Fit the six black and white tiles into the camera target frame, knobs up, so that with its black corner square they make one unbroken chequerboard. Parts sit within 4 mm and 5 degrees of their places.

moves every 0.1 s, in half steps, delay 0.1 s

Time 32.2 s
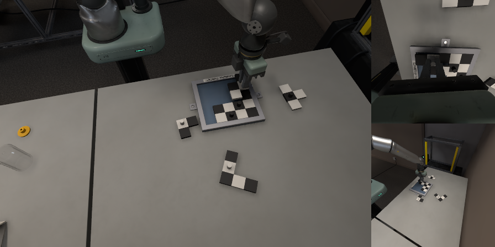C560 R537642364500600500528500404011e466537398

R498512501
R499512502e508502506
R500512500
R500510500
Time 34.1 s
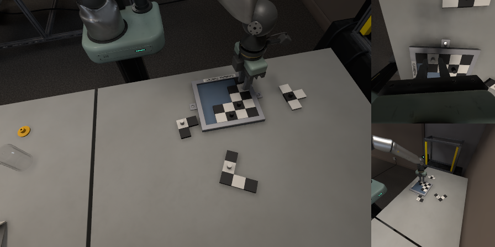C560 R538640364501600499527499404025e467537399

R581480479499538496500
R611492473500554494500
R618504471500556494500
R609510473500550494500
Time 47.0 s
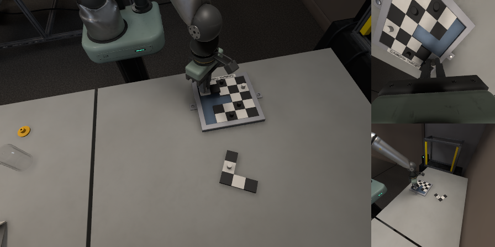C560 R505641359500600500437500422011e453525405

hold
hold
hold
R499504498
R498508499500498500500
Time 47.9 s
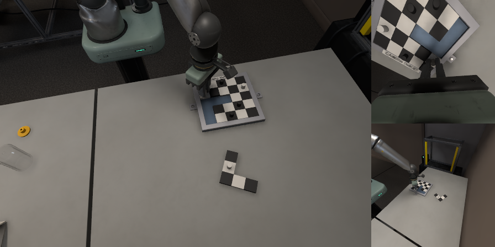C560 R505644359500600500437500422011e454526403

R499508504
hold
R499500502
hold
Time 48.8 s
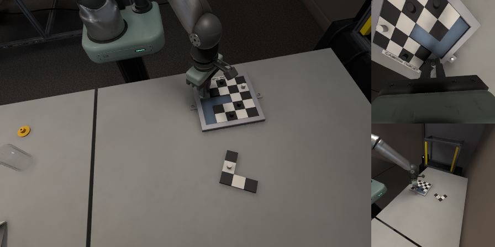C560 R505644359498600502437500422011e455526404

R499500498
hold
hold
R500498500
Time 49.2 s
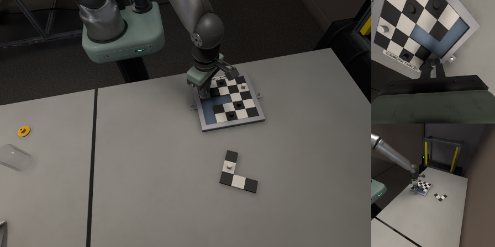C560 R505644359498600502437500422011e455526403

R500500500
R502502499
R502506499
R500508500
R501510502
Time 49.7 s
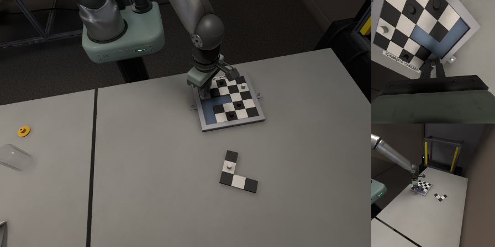C560 R506645359498600502437500422011e456527403

R500512500
R501510502
R499508502500498500500
R497508505
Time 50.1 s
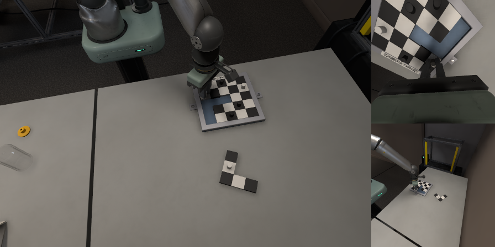C560 R506646359499600501438500422011e456527403

hold
hold
hold
R500494500
R500484500
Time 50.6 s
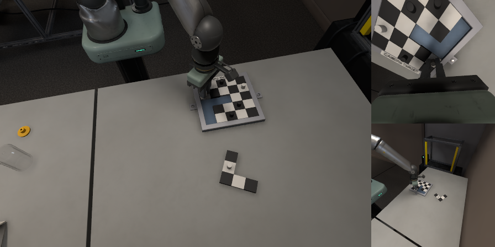C560 R505646359498600501438500422011e456527403

R501484498
hold
hold
hold
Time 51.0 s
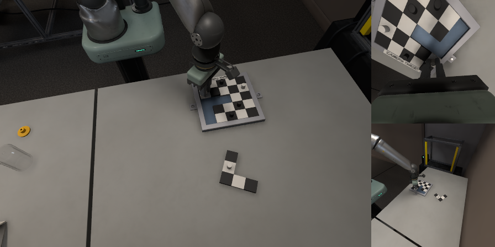C560 R506644359498600502438500422011e455526403

hold
R500504500
R500508500
R500510500
R501512502
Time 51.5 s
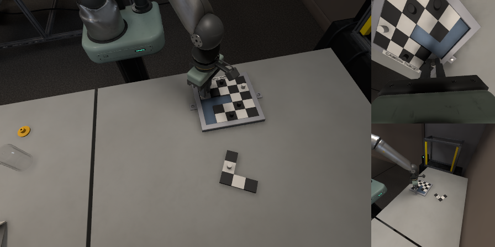C560 R506645359498600502438500422011e456527403

R501510502
R499506502
R499506502
hold
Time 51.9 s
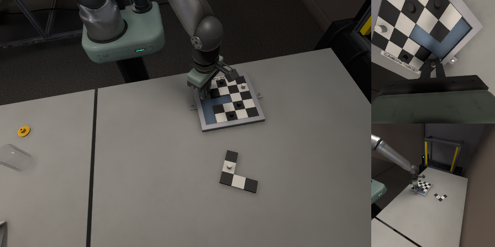C560 R506646359498600501438500422011e456527403

hold
R499506504502500499514
hold
R499506502
hold
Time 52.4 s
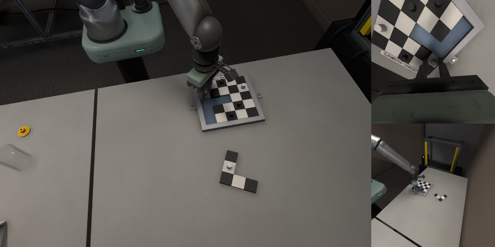C560 R506646359499600502438501422025e456527403

hold
hold
R500480500
R499460498500498500500
R502456487500494500500
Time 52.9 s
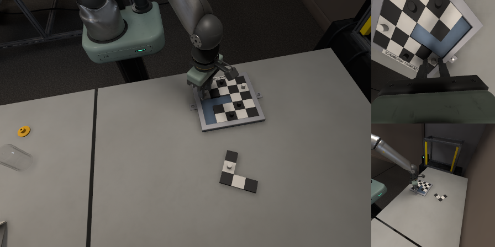C560 R506643359499600502438501421025e455526403

R506466471500488500508
R514476446500476500500
R519484426500466500500
R523492404499458498500
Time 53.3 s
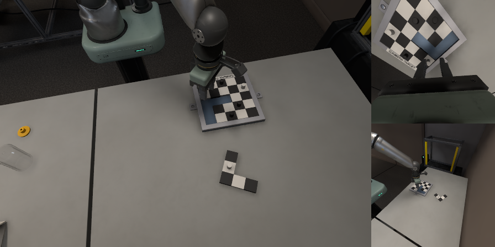C560 R508636348499600502453501412033e454528399

R526496393499452498500
R526500387499452498500
R528502386499452498500
R526504387498450499500
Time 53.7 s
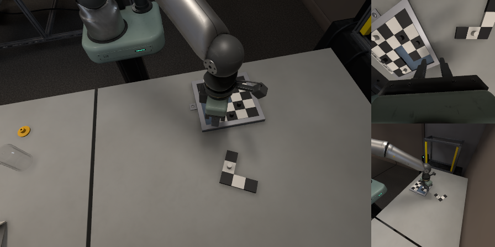C560 R513636326499600501484501401033e456538387

R527508390498452499500
R523512406499458498500
R519516426499466498500
R513518451498478499500
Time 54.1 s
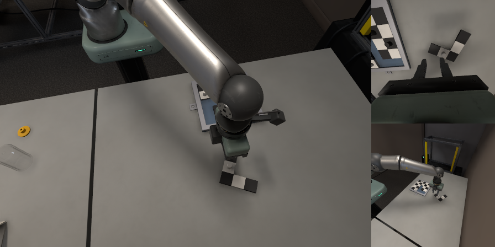C560 R518637304500600501518501402033e460559372

R508520471498488499500
R504512486498494499500
hold
hold
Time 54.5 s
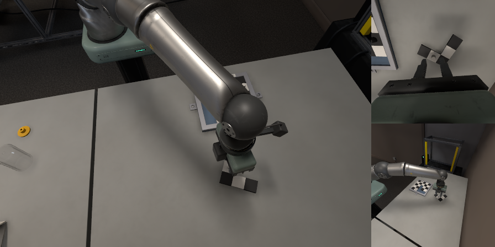C560 R519641298500600500527500404033e462570368

hold
R501518498
R501532498
R501534498
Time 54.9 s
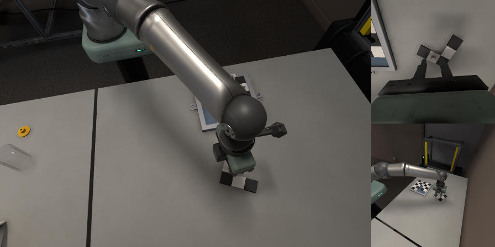C560 R520644298500600500527500404033e463572367

R500524500
R500512500
hold
hold
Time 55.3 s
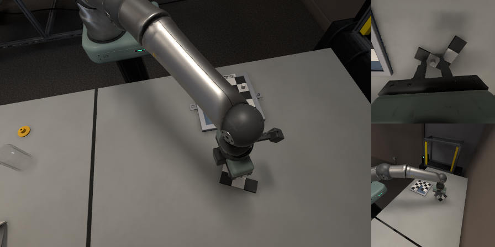C560 R520647298500600500527500404033e463573367

R500500500500500500466
hold
hold
hold
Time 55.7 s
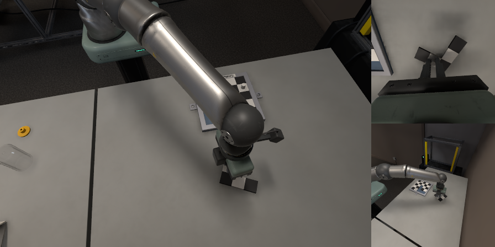C560 R520647298500600500527500404011e463573367

R500494500
R500482500
R500470500
R500462500
R501470502
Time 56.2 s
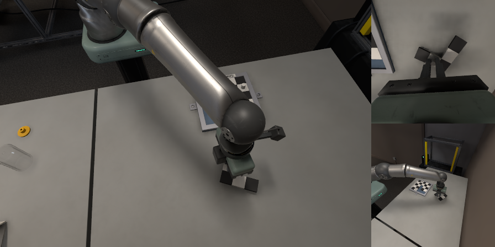C560 R519643298500600500527500404011e462571368

R501486502
R500498500
hold
hold
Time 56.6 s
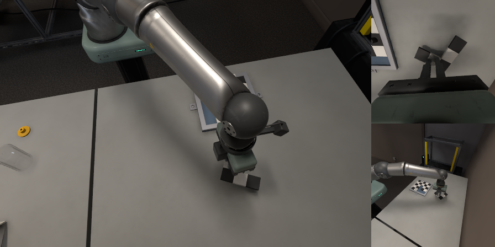C560 R520640298500600500527500404011e462571368

R499492511500506500500
R497484528500516500500
R495480549500528500500
R492486567500538500500
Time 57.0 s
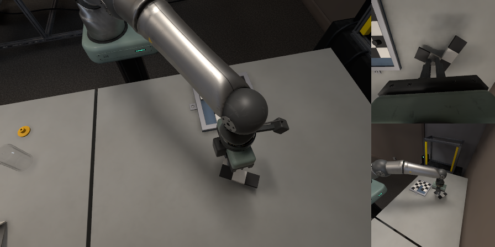C560 R519638302500600500518500402011e461561371

R491490584500548500500
R490492596500556500500
R489494601502558501500
R487496601502558501500
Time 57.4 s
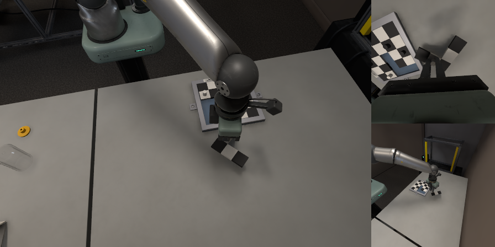C560 R517636322501600499480499402011e458542384

R487500601500560500500
R489502599500558500500
R491504584501548502500e504464559
R494506566502538501500
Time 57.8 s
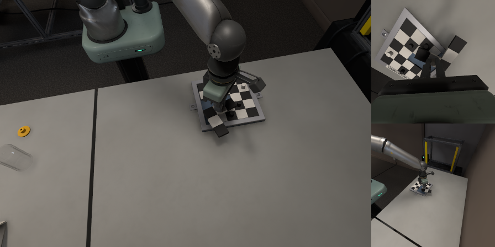C560 R515636344500600499440500420011e458531399

R496512545502528499500
R497518526500516500500
R499524513
R499524504
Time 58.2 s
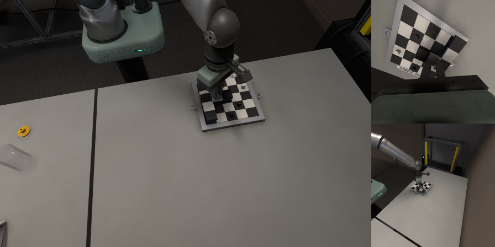C560 R514639353500600500426500433011e459529402

R499516498500500500500
hold
hold
R502504499
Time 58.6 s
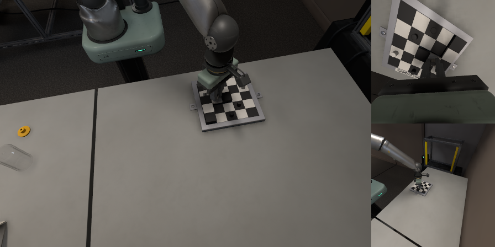C560 R514642353500600500426500433011e460530402

R502508499
R502510499
R500510500500502500500
R500512500
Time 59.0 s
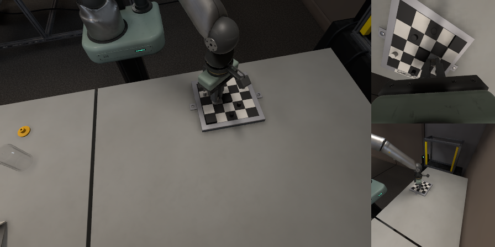C560 R514644352500600500426500433011e460531401

R500512500
R500510500
hold
hold
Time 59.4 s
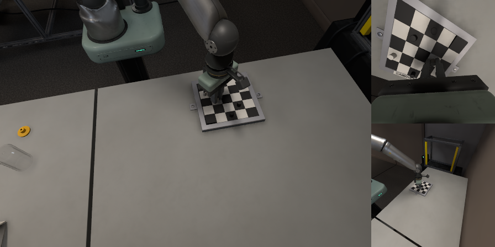C560 R514646353500600499426499433011e461532401

R500492500505498503500
R500482500510498506500
R500486500
R500496500
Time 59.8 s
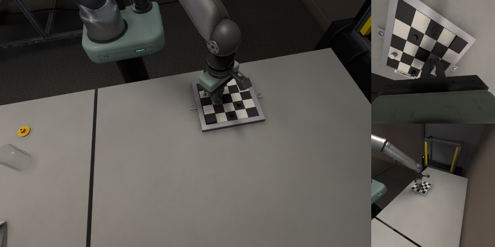C560 R514643353498600503426500433011e461532400

hold
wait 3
R500506500
R500510500
R500512500
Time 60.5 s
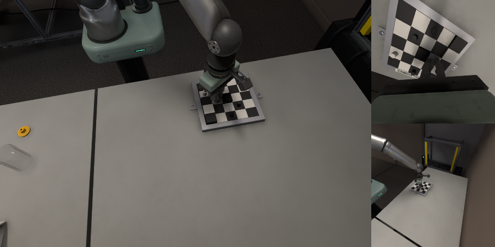C560 R514644353498600503426501433011e461532400

R500512500
hold
R500504500
hold
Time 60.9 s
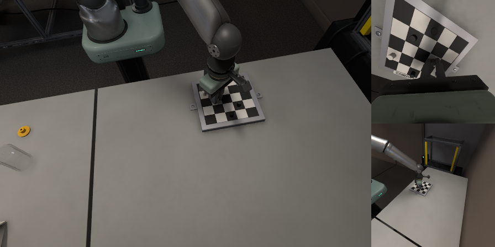C560 R514646353498600504426501433011e462533399

hold
R500502500500500500514
hold
hold
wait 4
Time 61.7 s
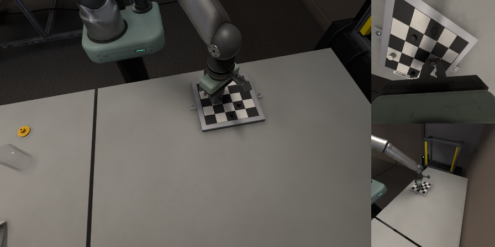C560 R514646353497600503426500432025e462533399

hold
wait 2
R500478500
R498454501
R493434506
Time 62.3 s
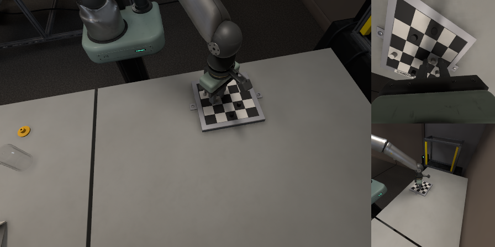C560 R514643353498600503426500432025e461533399

R488422510502500499540
R481414514502500499540
R476414519500500500540
R475426522501500502540
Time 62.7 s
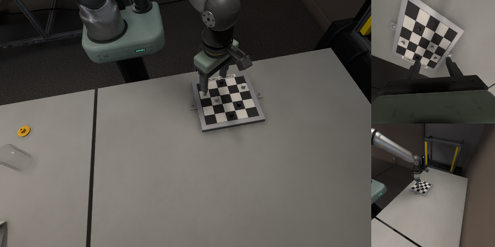C560 R511625355498600504426501433077e454525405

R475440522501500502533
R480462516
R486478510
R495492504
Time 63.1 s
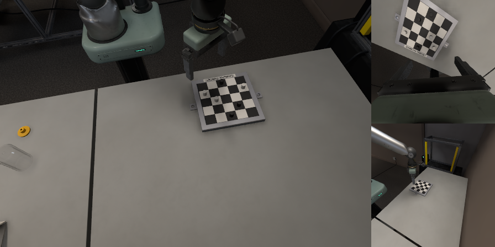C560 R506613360498600504426501433110e446518412

hold
hold
hold
hold
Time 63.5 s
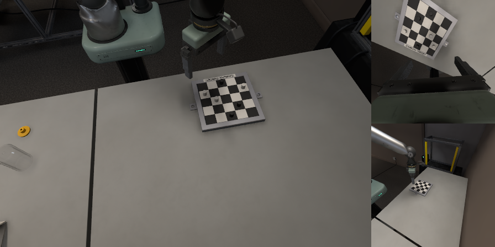C560 R506613360497600504426501433110e446518412

hold
hold
hold
hold
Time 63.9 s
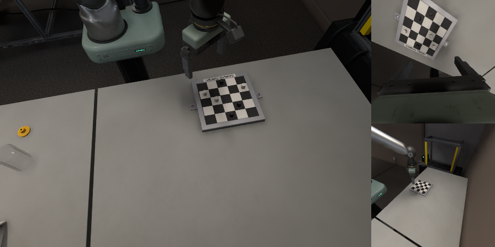C560 R506613360497600504426501433110e446518412

done
